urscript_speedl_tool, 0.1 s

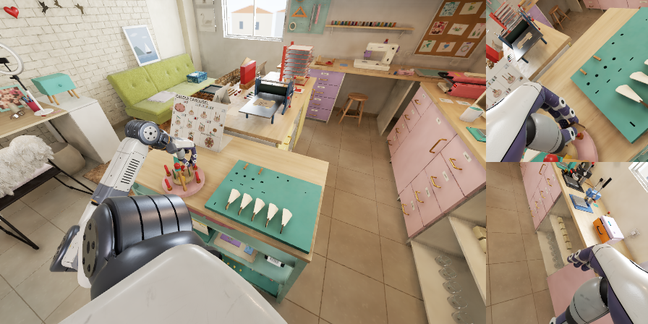R 446 299 104, 0 100 0, 93 0 38, 96, tips 15 -12 123, 21 106 124, 4 106 125, -13 107 122, -28 104 102. L -211 472 517, 3 100 1, -61 3 -79, 0, tips 15 -40 124, 24 -53 125, 6 -54 125, -10 -43 56, -22 -41 51. Head 51 42. Camera 721, 0 67 74, 100 0 0

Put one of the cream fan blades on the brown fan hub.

speedl(in_tool([0.000, 0.000, 0.000, 0.00, 0.00, 0.00]), a=5) # right
rq_move(0) # right
set_thumb([0.000, 0.000, 0.000]) # right
set_index([0.000, 0.000, 0.000]) # right
set_middle([0.000, 0.000, 0.000]) # right
set_ring([0.000, 0.000, 0.000]) # right
set_little([0.000, 0.000, 0.000]) # right
speedl(in_tool([-0.211, -0.022, -0.100, 0.01, -0.06, -1.42]), a=5) # left
rq_move(255) # left
set_thumb([0.000, 0.000, 0.000]) # left
set_index([0.000, 0.000, 0.000]) # left
set_middle([0.000, 0.000, 0.000]) # left
set_ring([0.000, 0.000, 0.000]) # left
set_little([0.000, 0.000, 0.000]) # left
set_head([0.00, 0.00])
